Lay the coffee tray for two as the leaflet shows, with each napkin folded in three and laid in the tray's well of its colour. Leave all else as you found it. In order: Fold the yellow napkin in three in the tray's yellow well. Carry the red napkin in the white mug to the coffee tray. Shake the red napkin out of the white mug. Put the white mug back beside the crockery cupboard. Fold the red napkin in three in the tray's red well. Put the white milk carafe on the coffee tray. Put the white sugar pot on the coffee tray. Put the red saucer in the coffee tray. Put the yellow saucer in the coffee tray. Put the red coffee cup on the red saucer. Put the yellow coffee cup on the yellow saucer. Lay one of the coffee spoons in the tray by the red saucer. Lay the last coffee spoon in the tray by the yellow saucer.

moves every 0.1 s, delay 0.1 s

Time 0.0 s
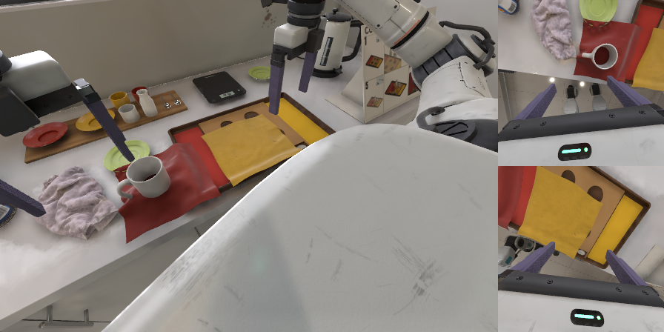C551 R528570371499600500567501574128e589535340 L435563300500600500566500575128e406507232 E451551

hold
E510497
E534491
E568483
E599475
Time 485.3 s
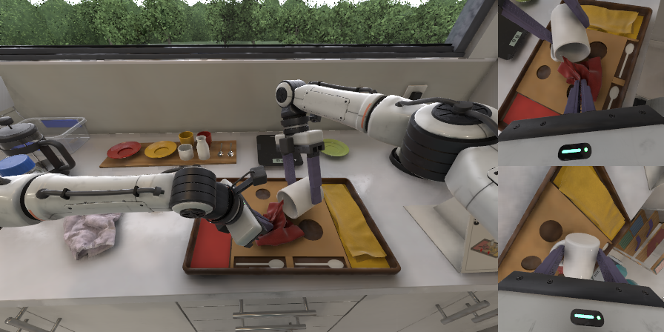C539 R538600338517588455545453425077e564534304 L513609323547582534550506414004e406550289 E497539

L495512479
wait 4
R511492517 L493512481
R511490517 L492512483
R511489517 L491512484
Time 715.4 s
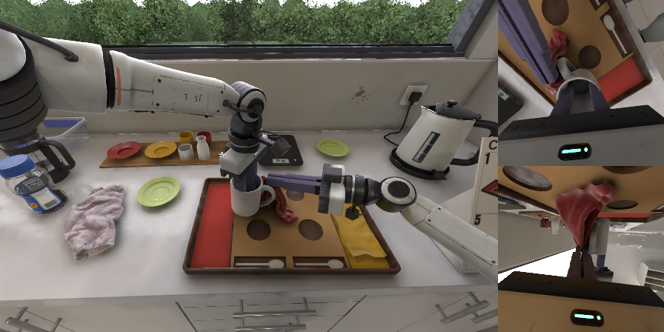C539 R512587342408517536462493408003e618582258 L499602337500600501451500413037e442512293 E497539

R525507525 L488497491
R524508524
hold
hold
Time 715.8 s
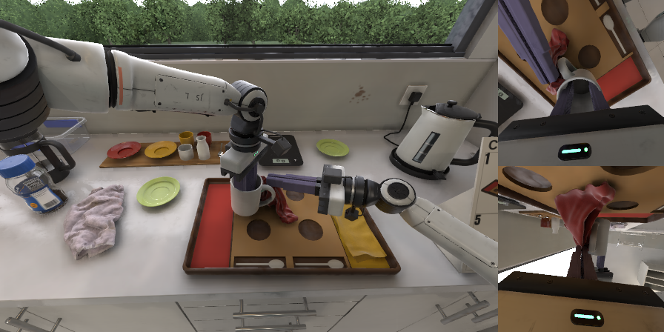C539 R512588342408517537462493408003e618582257 L498602337499600500451500413037e442512293 E497539

hold
R525507524 L489497492
R525508524 L488496492
R525509524 L488496492
L488495492
R525509524
hold
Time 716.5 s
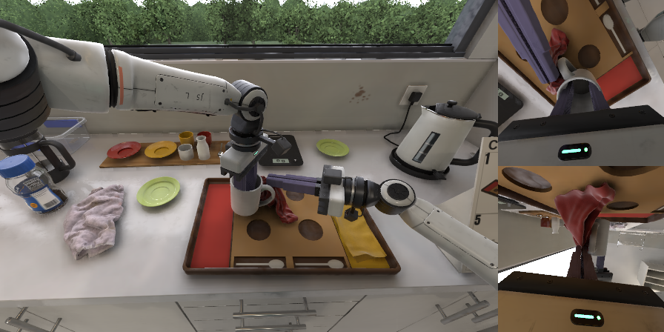C539 R512588342408516537462493408003e618583257 L498602337499600500450499413037e443512293 E497539

hold
R525510523 L489495493
R525512523 L489494493
R524512522 L489494493
R524513522 L490493493
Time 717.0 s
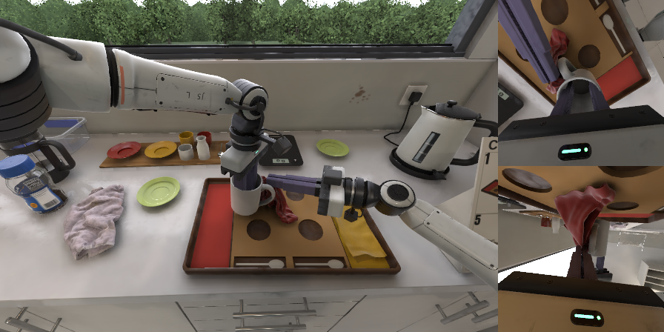C539 R512588342408515537462493408003e617583257 L498601338498600500450499413037e443512293 E497539

R524513522 L490492493
R523514522 L490492493
hold
hold
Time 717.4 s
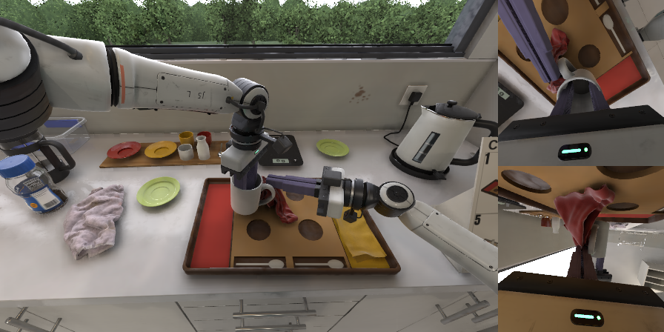C539 R512588342408515537461494408003e617584257 L498601338498600500450499413037e443511293 E497539

hold
R523514521 L491492494
R523515521 L491491494
L491491494
R522516520 L491491494
R522517520 L492490495
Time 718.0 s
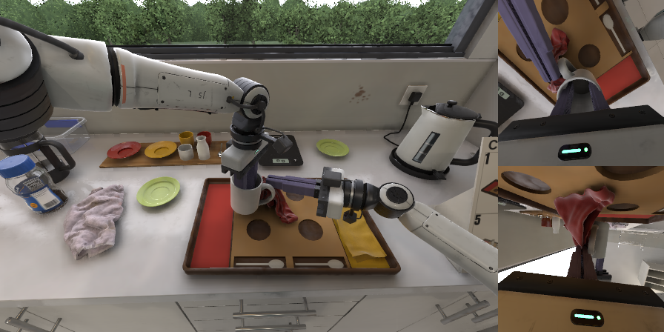C539 R512588342409515538461494408003e617584256 L498601338498600500450499413037e443512293 E497539

hold
hold
L491490494
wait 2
R522517520
L492489495
R521518519
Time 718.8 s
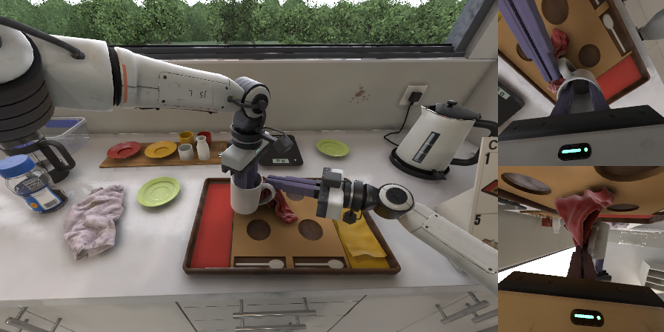C539 R512589342409514538461494408003e617584256 L498601338497600500450499413036e444512293 E497539

R521519519 L493488494
R521520519 L493488494
hold
R521519519 L493488495
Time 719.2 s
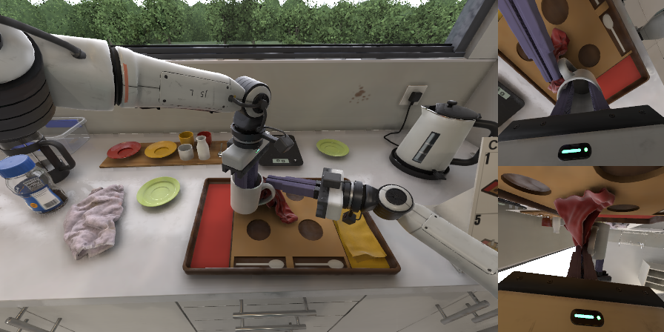C539 R512589343409514538461494408003e617585256 L499600338497600500450499413036e444511293 E497539

hold
hold
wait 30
R521517519 L492490494
R521516519 L492491494
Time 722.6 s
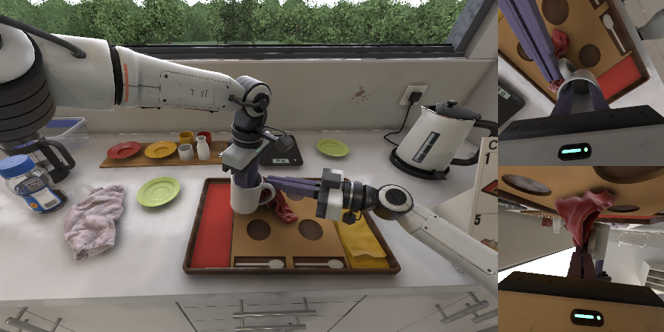C539 R512589343409514538461494408003e617585256 L499600338497600500450499414036e444511293 E497539

R521515519 L492492494
R521513519 L492493494e484490496
R521512519 L492493494
R521511519 L492494493
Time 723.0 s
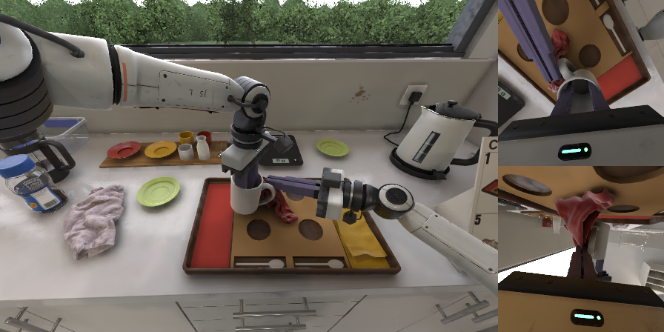C539 R512589343409515539460494408003e617584256 L499600338498600501450499414036e444511292 E497539

R521510519 L491495493
R520509519 L491495493
R520508520 L491496493
R520507520 L492497493
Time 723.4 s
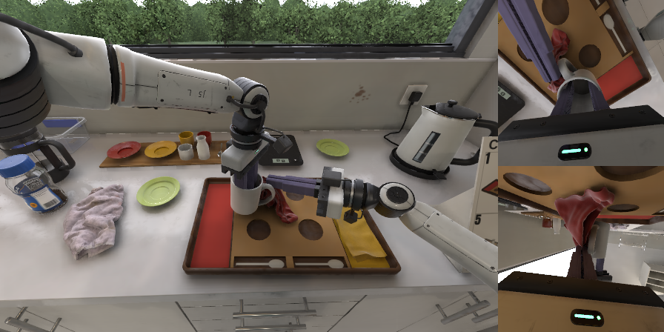C539 R512588343409516539460494408003e618583257 L499601338498600501450500413036e444511292 E497539

R520507520 L492498493
R520505519 L492499492
R520504519 L491499492
L491499492
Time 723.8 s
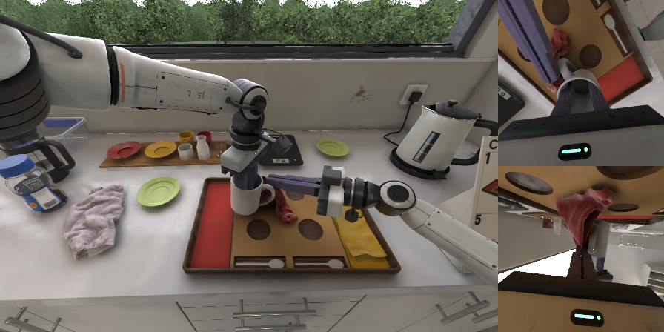C539 R513588343409517539460494409003e618582257 L499601338499600501450500413036e443511293 E497539

R519504520
hold
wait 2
R520503519 L491500491
R519502519 L491501491
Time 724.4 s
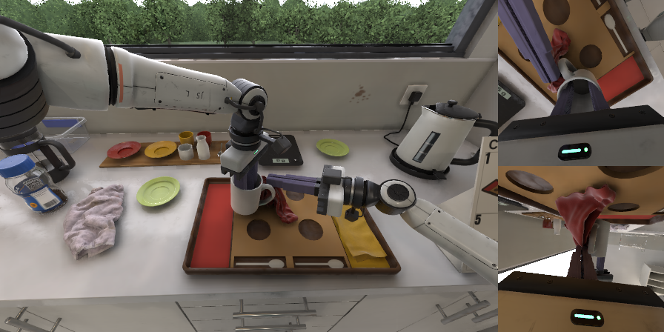C539 R513588343409518538460494409003e618582257 L499601338500600501450501413036e443511293 E497539

R519501519 L490502492
R519500519 L490502492
R519499519 L491503492
R519498519 L491504491
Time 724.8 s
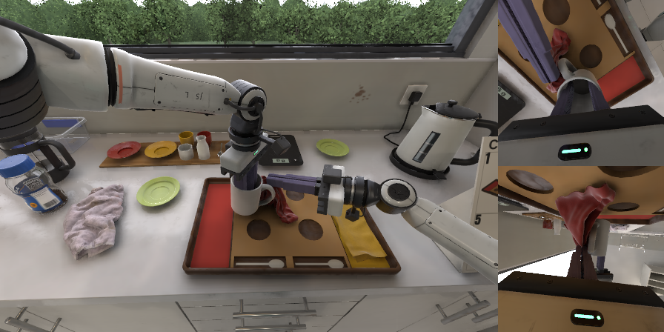C539 R513588343410518539460494409002e619581258 L499602338500600501450501413036e443511293 E497539

R518498519 L491504491
R518497519 L490505492
R518496519
R517495519 L490506492
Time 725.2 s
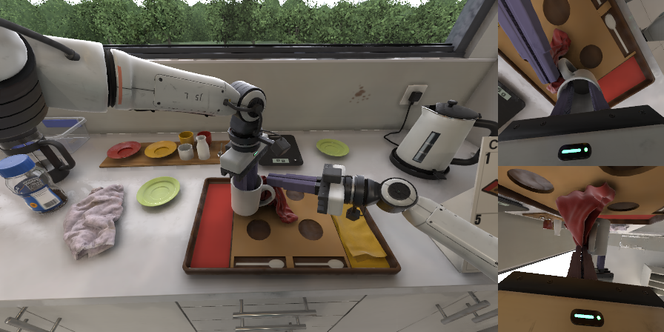C539 R513588343410519539460494409002e619580258 L499602338501600501450502414036e442511293 E497539

R517494518 L490506491
R517493518 L491507491
hold
hold
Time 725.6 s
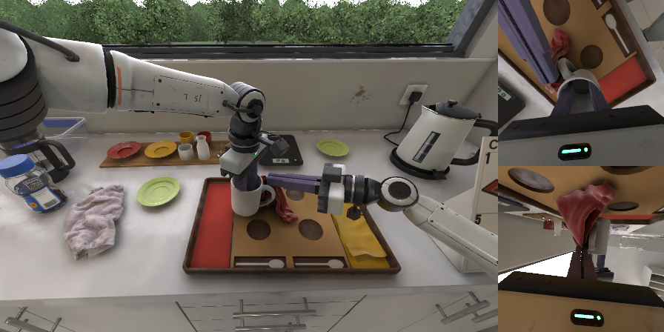C539 R513587343410520539459494409002e619579258 L499603338502600501450502414036e442512293 E497539

hold
R517493518 L489507491
R517492518 L489508490
R517491519 L489508490
R518490519 L488508490
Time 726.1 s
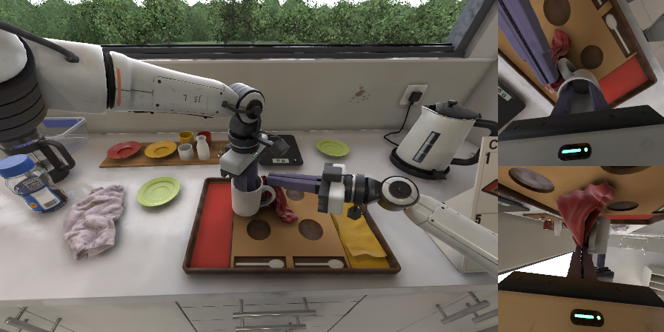C539 R513587343410521539459494409003e619579258 L499603338502600502450502414036e442512293 E497539

R518489519 L488509490
R518488520 L488510490
R518488520 L487511490
R519488520
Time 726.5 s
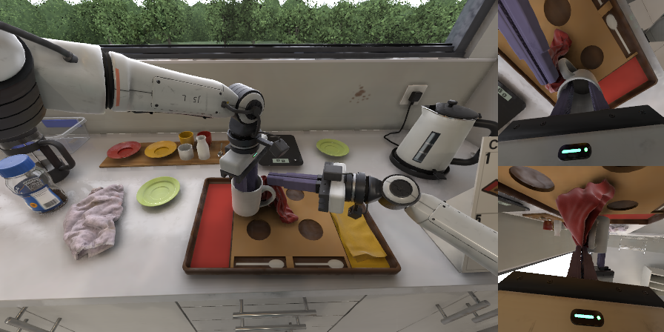C539 R513587343410522538460493409002e620578259 L499603338503600502450503414036e441512293 E497539

L487511489
hold
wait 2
R519487521 L486512490
R519486521
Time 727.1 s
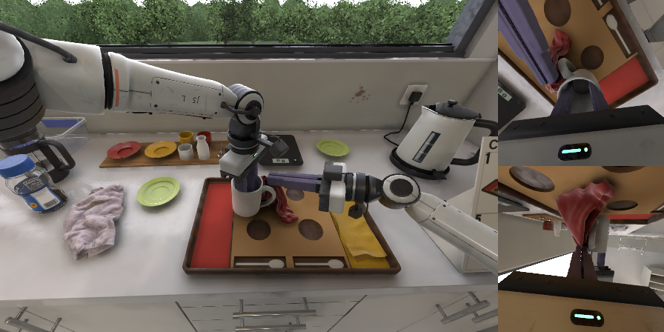C539 R513587343410522538460493409002e620578259 L500603338503600502450503414036e441512293 E497539

R519485521 L486513489
R519484520 L486514488
R519484521
R519483521 L485515489
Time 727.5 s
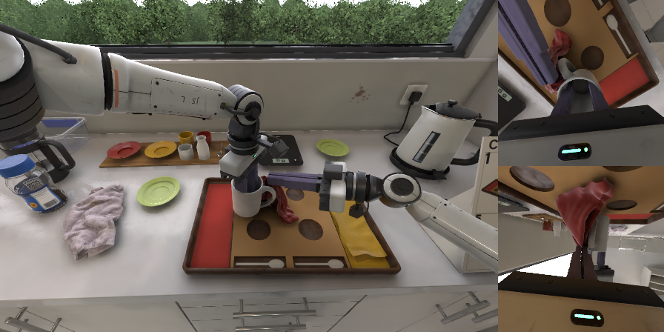C539 R513587343410523538460493409002e620578259 L500604338504600502450504414036e441512293 E497539

R519482522 L485516489
R519481522 L485516488
hold
hold
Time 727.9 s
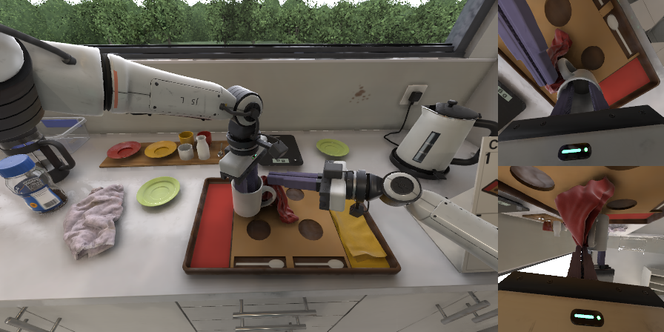C539 R513586343410523537460493409002e620577259 L500604338504600502450504414036e441512293 E497539

hold
hold
hold
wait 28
R518482520 L485516489
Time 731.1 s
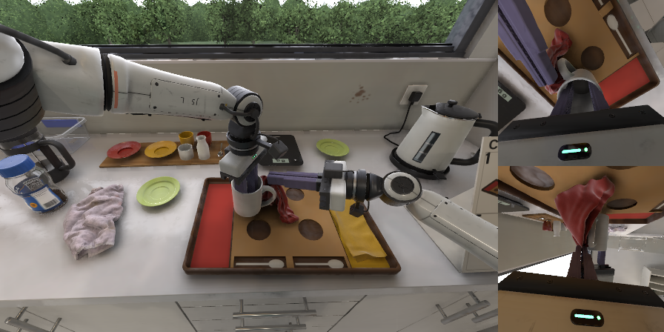C539 R513586343410523537460493409002e620577259 L500604338504600502450504414036e441512293 E497539

R516481519 L486516489
R515480519 L486516490
R515479518 L487517490
R514479517 L488517490
